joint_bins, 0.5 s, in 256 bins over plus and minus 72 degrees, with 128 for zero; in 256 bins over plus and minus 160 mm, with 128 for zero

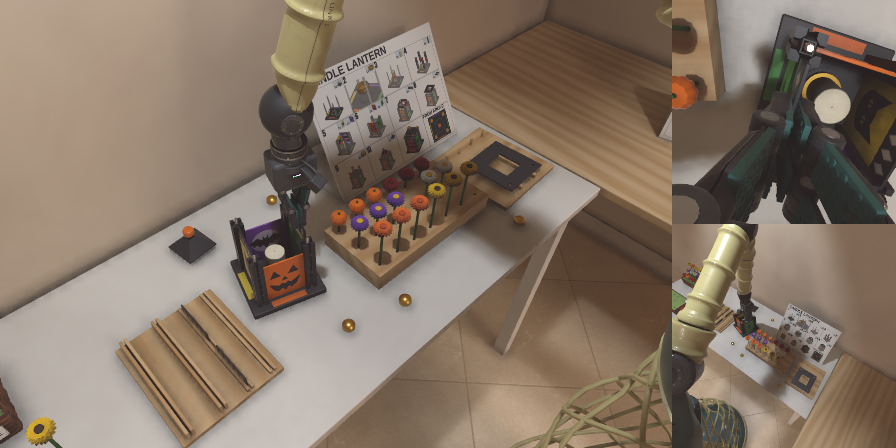R joints 128 31 -7 110 134 17 82, 618 -471 170, 0 0 -100, 91 41 0, 2. Torso joints 841. Base. Camera 552 228 878, -1 -69 -73, -100 2 0

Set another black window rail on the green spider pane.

125 128 129 127 128 127 128 0 128 128 128 128
